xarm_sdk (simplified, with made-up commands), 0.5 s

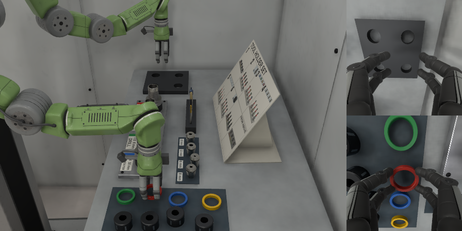R 459 -228 35, 0 0 -100, 6 100 0, 38, tips 19 -27 146, 18 27 146, -18 27 146, -18 -26 146. L 486 523 118, 0 0 -100, 6 100 0, 52, tips 18 34 147, 18 -34 147, -18 -34 146, -18 35 147. Base. Camera 532 -1003 812, 0 83 -55, 100 -1 -3
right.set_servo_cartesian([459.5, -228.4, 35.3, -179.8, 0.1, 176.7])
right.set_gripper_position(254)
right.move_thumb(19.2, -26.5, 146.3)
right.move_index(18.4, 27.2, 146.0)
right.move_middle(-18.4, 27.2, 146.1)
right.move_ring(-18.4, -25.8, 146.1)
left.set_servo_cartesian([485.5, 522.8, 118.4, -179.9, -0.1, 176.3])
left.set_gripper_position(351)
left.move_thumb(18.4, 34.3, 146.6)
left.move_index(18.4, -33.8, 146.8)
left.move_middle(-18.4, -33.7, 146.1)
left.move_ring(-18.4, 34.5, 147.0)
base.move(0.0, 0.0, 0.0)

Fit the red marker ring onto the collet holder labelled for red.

right.set_servo_cartesian([498.2, -116.6, 85.0, -180.0, 0.0, 176.7])
right.set_gripper_position(154)
right.move_thumb(18.5, -12.5, 142.4)
right.move_index(18.4, 8.8, 140.6)
right.move_middle(-18.4, 7.1, 140.4)
right.move_ring(-18.4, -7.0, 140.5)
left.set_servo_cartesian([485.4, 523.1, 118.2, -179.9, -0.1, 176.4])
left.set_gripper_position(350)
left.move_index(18.4, -34.3, 146.1)
left.move_middle(-18.4, -34.4, 146.5)
left.move_ring(-18.4, 34.4, 147.0)
base.move(0.1, -0.1, 0.0)
